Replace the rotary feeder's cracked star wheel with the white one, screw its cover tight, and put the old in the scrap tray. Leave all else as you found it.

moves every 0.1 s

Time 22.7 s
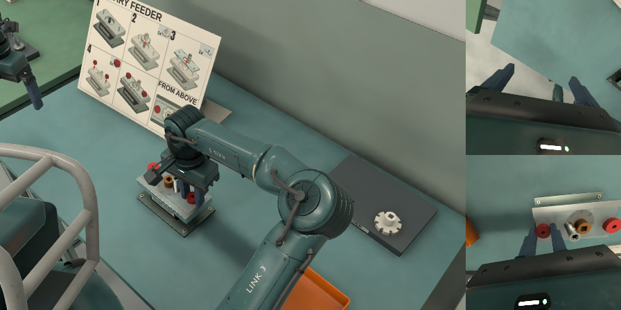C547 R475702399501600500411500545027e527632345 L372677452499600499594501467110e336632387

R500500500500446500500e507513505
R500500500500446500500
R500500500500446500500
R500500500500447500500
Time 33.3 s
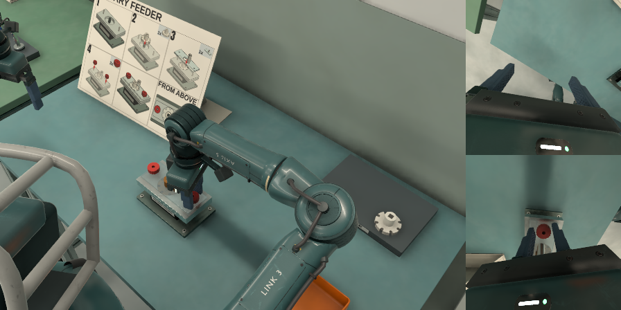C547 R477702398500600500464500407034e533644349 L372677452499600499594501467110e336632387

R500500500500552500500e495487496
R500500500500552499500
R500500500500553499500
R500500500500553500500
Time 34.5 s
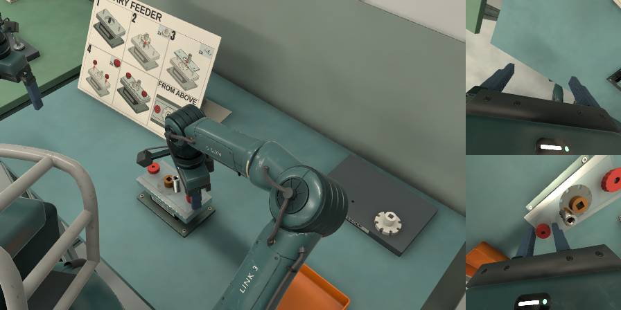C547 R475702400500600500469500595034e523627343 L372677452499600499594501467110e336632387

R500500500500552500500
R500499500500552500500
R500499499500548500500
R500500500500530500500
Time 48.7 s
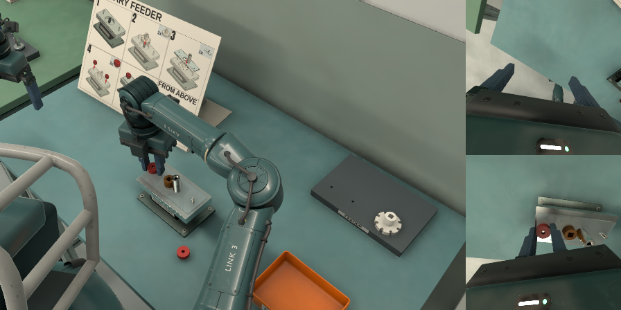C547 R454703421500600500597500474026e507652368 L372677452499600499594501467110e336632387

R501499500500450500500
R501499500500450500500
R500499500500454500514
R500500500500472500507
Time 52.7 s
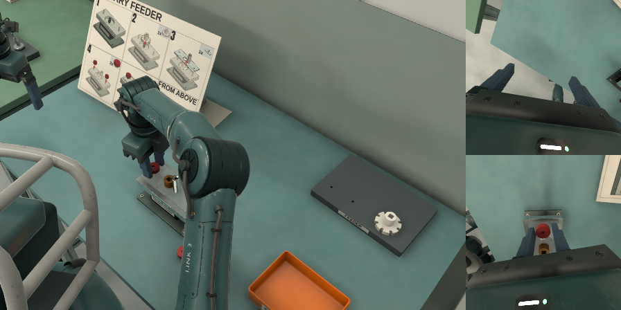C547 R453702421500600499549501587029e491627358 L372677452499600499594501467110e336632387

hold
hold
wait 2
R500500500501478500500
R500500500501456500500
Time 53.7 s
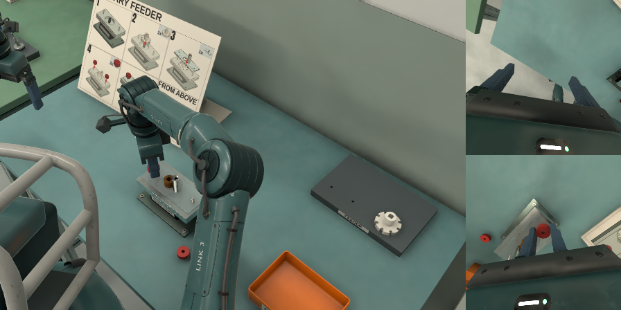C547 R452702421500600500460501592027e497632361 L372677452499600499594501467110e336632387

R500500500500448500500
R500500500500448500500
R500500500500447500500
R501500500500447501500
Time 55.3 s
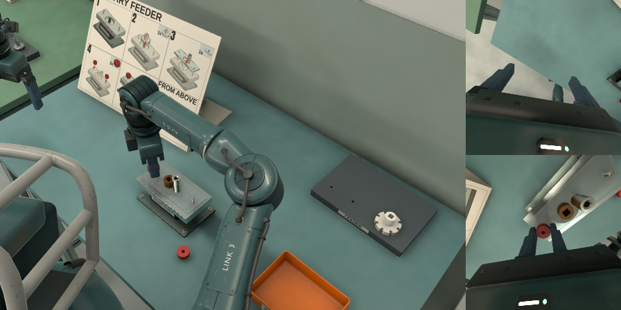C547 R454702420500600500541500409027e507649368 L372677452499600499594501467110e336632387

R501500500500447500500
R501500500500447500500e501504501
R501500500500448500500
R501500500500448500500
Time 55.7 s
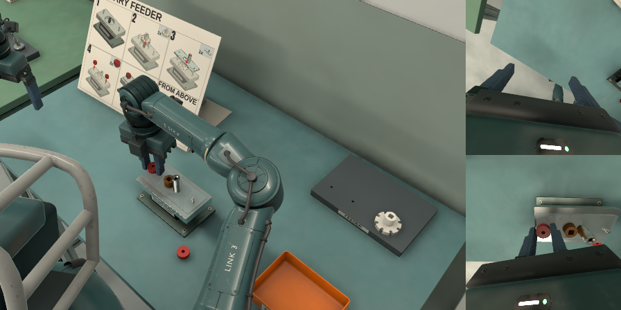C547 R454702421499600500594500465027e507652368 L372677452499600499594501467110e336632387

R501500500500448500500
R501500500500451500515
R501500500500470500507
R500500500500490500500
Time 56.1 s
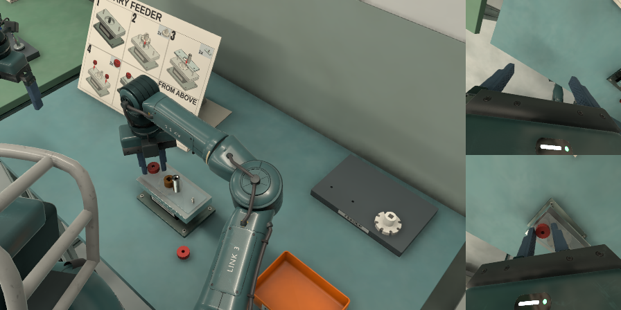C547 R454702421500600500596500529034e508655369 L372677452499600499594501467110e336632387

R499500500500498500500
R499500500500503500500
R500500500500523500500
R500500500500543500500
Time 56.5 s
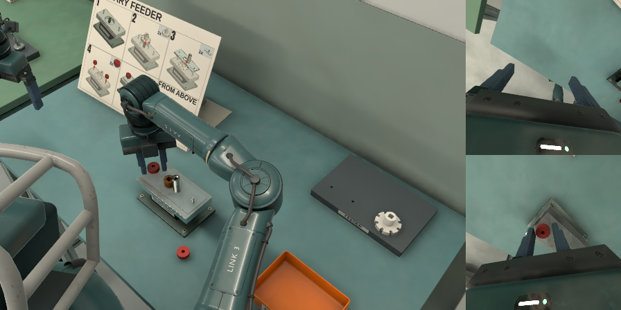C547 R454702421500600500597500525034e508654369 L372677452499600499594501467110e336632387

R500500500500552500500e498491498
R500500500500554500500
R500500500500555500500
R500500500500554500500
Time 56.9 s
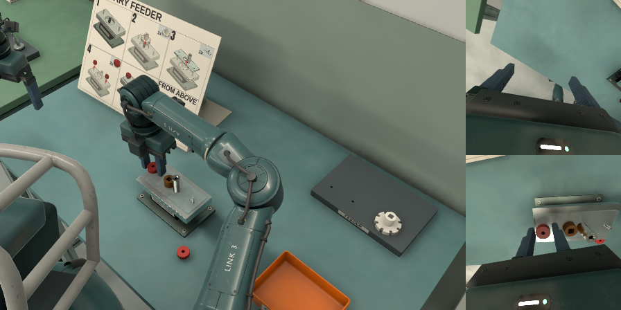C547 R454702420500600500581500441034e507651368 L372677452499600499594501467110e336632387

R499500500500553500500
R500500500500554500500
R500500500500554500500e498489496
R500500500500554500500
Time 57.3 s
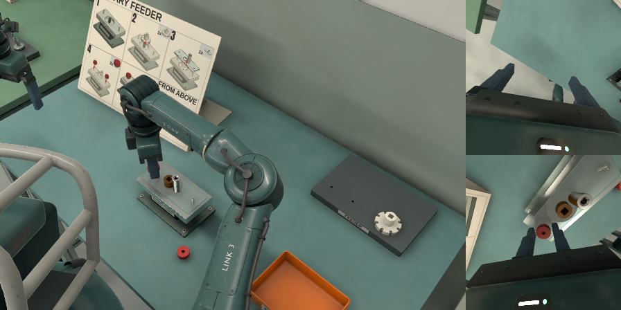C547 R454702420500600500513500401034e506648367 L372677452499600499594501467110e336632387

R499500499500554500500
R500500500500554500500
R500500500500554500500
R500500500500554500500
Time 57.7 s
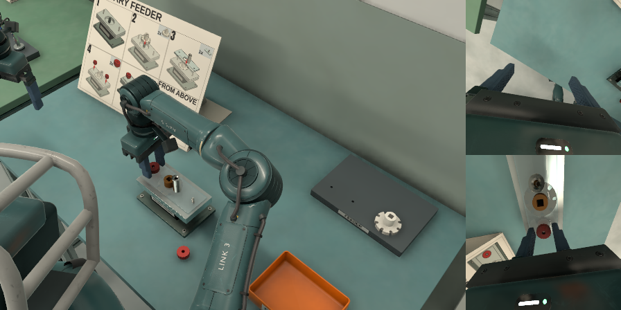C547 R453702419500600500437500423034e505644366 L372677452499600499594501467110e336632387

R500500500500554500500e494488495
R500499500500554500500
R500499500500554500500
R500500500500554500500
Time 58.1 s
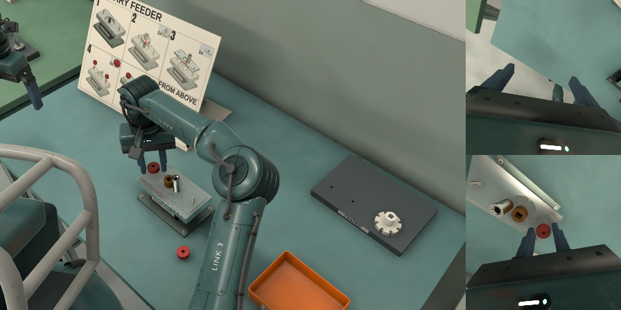C547 R452702419500600500402500482034e503639364 L372677452499600499594501467110e336632387

R500500500500554499500
R500500500500554499500
R500500500500554500500e491487494
R500500500500554500500
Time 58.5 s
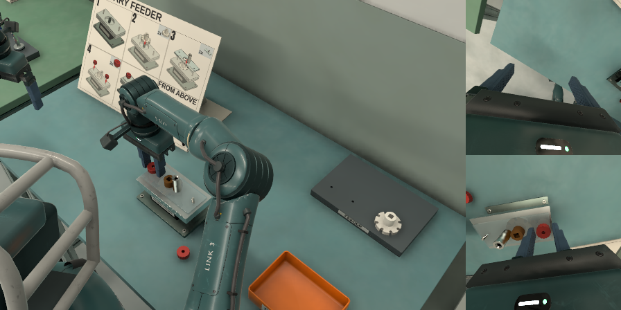C547 R452702420500600500420501560034e499635362 L372677452499600499594501467110e336632387

R500500500500554500500
R500500500500554500500
R500500500500553500500
R500500500500553500500
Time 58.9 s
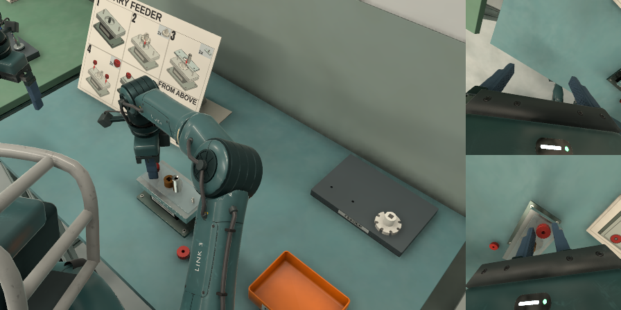C547 R452702421500600500488500599034e495630360 L372677452499600499594501467110e336632387

R500499500500553500500
R500500500500550500500
R500500500500532500500
R500500500500511500500
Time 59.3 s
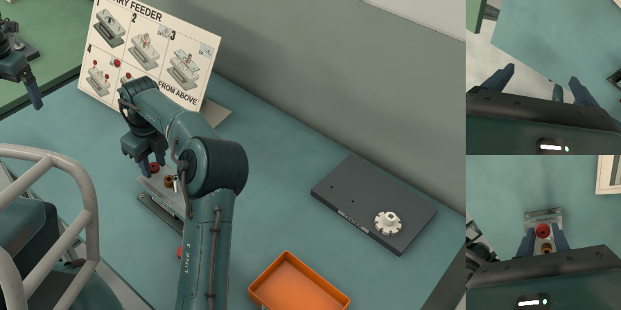C547 R453702421500600500561500579034e490627358 L372677452499600499594501467110e336632387

hold
R500500500500499500487
hold
hold
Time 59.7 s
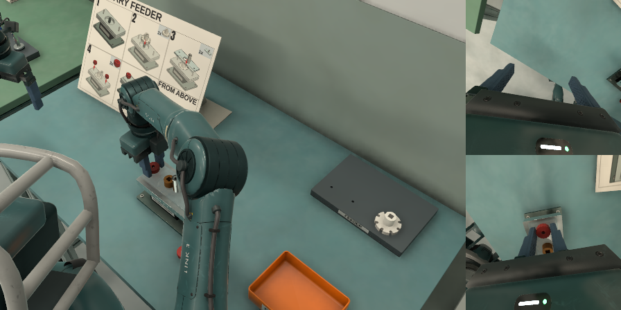C547 R453702421500600500562500579027e490627358 L372677452499600499594501467110e336632387

hold
hold
hold
R500500500500478500500
R500500500500455500500
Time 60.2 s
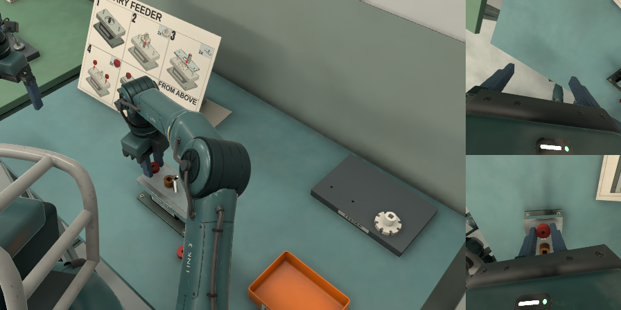C547 R453702421500600500543500590027e491628358 L372677452499600499594501467110e336632387

R500500500500447500500e511508505
R500500500500446500500
R500500500500446500500
R500500500500447500500
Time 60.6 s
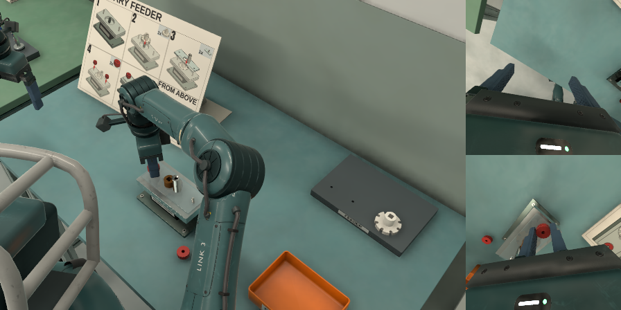C547 R452702421500600500464500593027e496632360 L372677452499600499594501467110e336632387

R500500500500446500500
R500500500500446500500
R500500499500446500500
R500500499499446500500
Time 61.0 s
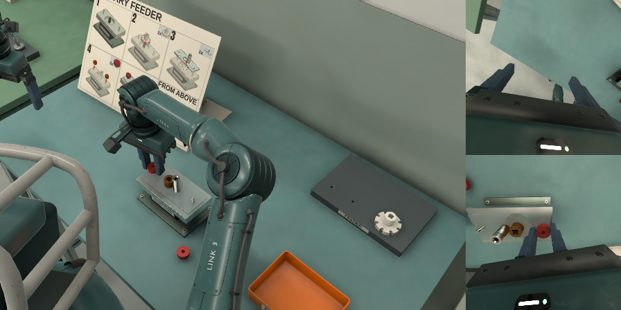C547 R452702420500600500408500538027e501637363 L372677452499600499594501467110e336632387

R500500499499446500500e506509504
R500500499500446500500
R500500499500447500500
R500500499500446500500
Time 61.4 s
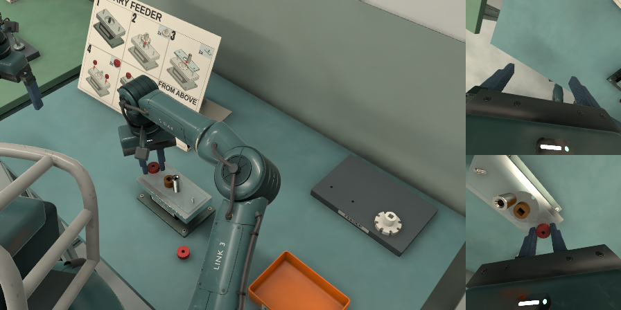C547 R453702419500600501409500459027e504641365 L372677452499600499594501467110e336632387

R501500499499446500500
R501500500499446500500
R501500500500446500500e503507502
R501500500500446500500
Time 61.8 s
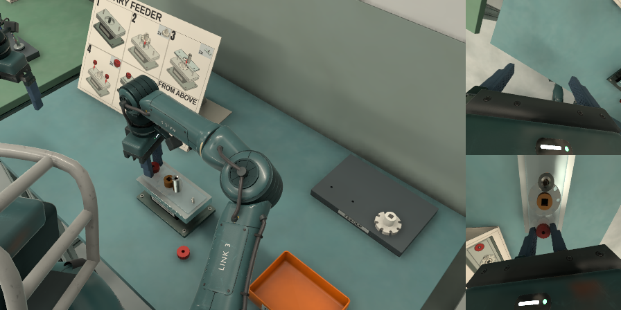C547 R453702419500600500468500405027e505645366 L372677452499600499594501467110e336632387

R501500500500446500500
R501500500500447500500
R501500500500447500500
R501500500500447500500
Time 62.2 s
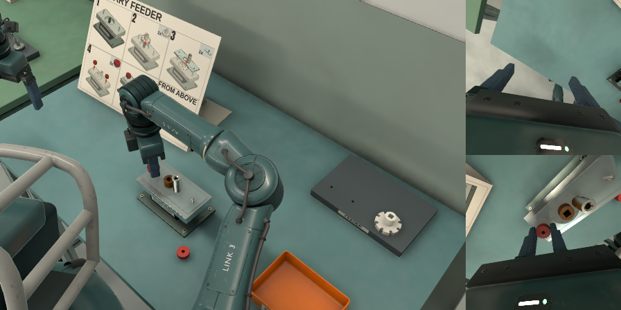C547 R454702420500600500546500411027e507649368 L372677452499600499594501467110e336632387

R501500500500446500500
R501500500500446500500e500504502
R501500500500446500500
R501500500500446500500
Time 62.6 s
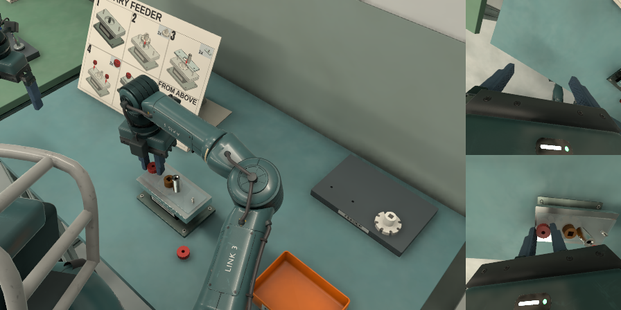C547 R454702421500600500596500472027e507652368 L372677452499600499594501467110e336632387

R501500500500446500500
R501500500500450500514
R501500500500469500507
R500500500500488500500
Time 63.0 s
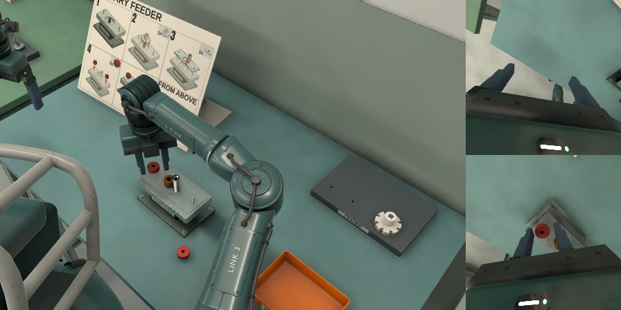C547 R454702421500600500596500529036e508655369 L372677452499600499594501467110e336632387

hold
R499500500500504500500
R499500500500523500500
R499500500500543500500
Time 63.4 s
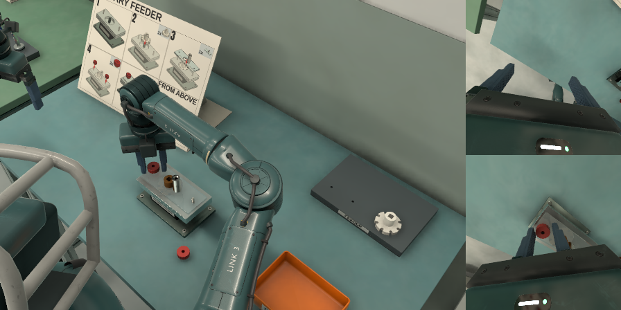C547 R454702421500600500599500516034e508655369 L372677452499600499594501467110e336632387

R500500500500552500500e499492498
R500500500500554500500
R500500500500554500500
R500500500500554500500
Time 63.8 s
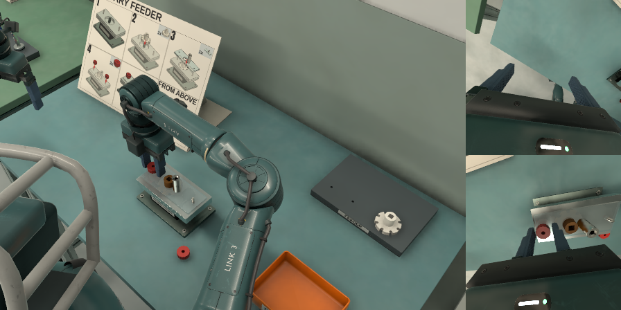C547 R454702420500600500574500433034e507652368 L372677452499600499594501467110e336632387

R500499500500554500500e498490497
R499500500500554500500
R500500500500554500500
R500500500500554500500
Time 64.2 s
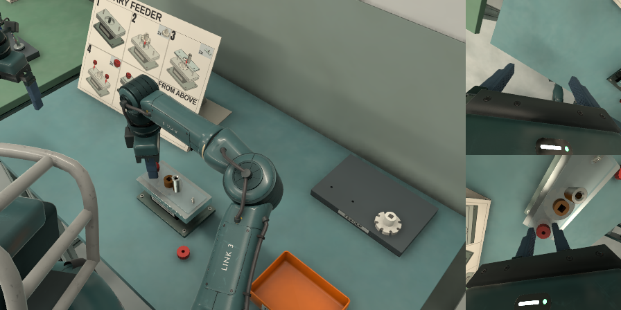C547 R454702419500600500512500401034e506648367 L372677452499600499594501467110e336632387

R500500500500554500500
R500500500500554500500e496489496
R500500500500553500500
R500500500500554500500
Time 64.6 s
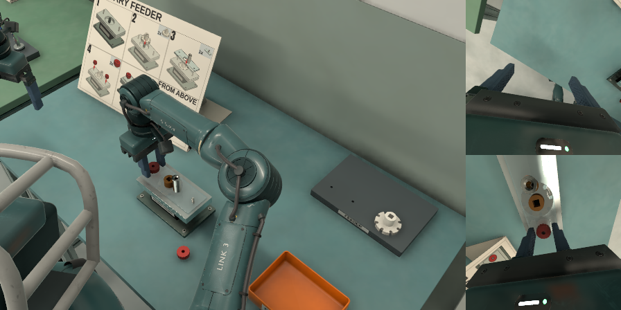C547 R453702419500600500428500430034e505644366 L372677452499600499594501467110e336632387

R500500500500554500500
R500500500500553500500
R500500500500553499500
R500500500500554499500e492488495
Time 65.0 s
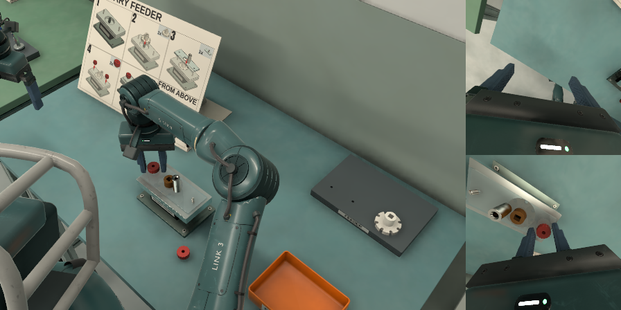C547 R452702419500600500400500493034e503640364 L372677452499600499594501467110e336632387

R500500500500554500500
R500499500500554500500
R500499500500554500500
R500500500500554500500
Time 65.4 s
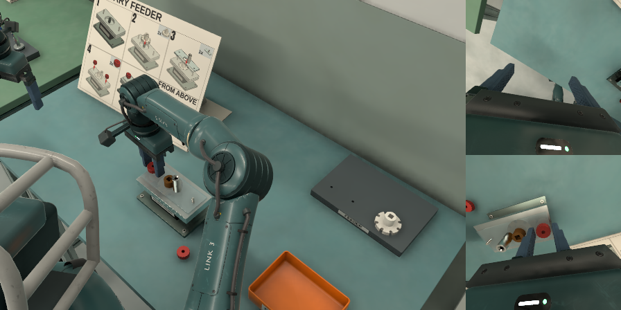C547 R452702420500600500434500575034e500635362 L372677452499600499594501467110e336632387

R500500500500554500500e489487494
R500500500500554500500
R500500500500554500500
R500500500500554500500
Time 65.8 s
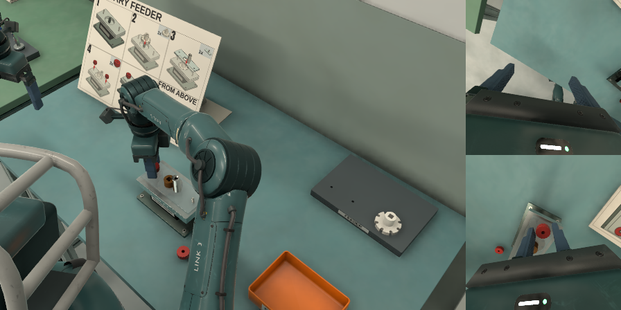C547 R452702421500600500500500600034e495630360 L372677452499600499594501467110e336632387

R500500500500553500500
R500500500500550500500
R500500500500531500500
R500500500500511500500
